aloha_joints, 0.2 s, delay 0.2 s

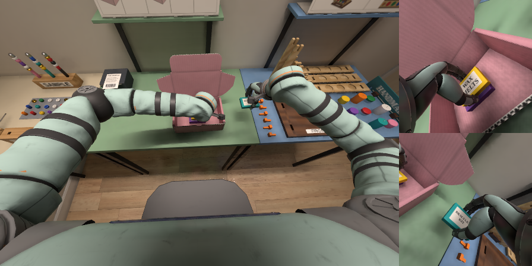R joints 37 56 -28 125 71 -105 86, 478 -228 119, 0 0 -100, 100 2 0, 45, tips 12 11 104, 18 68 106, 3 69 105. L joints 77 23 -82 97 68 -108 127, 481 -16 37, 0 12 -99, -100 -2 0, 45, tips 13 -12 105, 18 -70 106, 4 -70 105. Torso joints 241. Base. Camera 129 -5 545, 45 -2 -89, -4 -100 0
[1.351, 0.401, -1.433, 1.687, 1.195, -1.879, 2.221, 0.56, 0.013, -0.012, 0.105, 0.018, -0.070, 0.106, 0.004, -0.070, 0.105, 0.647, 0.970, -0.494, 2.177, 1.236, -1.834, 1.499, 0.56, 0.012, 0.011, 0.104, 0.018, 0.068, 0.106, 0.003, 0.069, 0.105, 0.241, 0.000, 0.000, 0.000]

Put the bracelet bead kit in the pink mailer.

[1.390, 0.429, -1.398, 1.747, 1.278, -1.949, 2.252, 0.59, 0.013, -0.011, 0.105, 0.018, -0.071, 0.105, 0.004, -0.072, 0.105, 0.647, 0.970, -0.494, 2.178, 1.236, -1.834, 1.500, 0.37, 0.014, 0.028, 0.101, 0.018, 0.057, 0.104, 0.003, 0.062, 0.104, 0.241, 0.000, 0.000, 0.000]
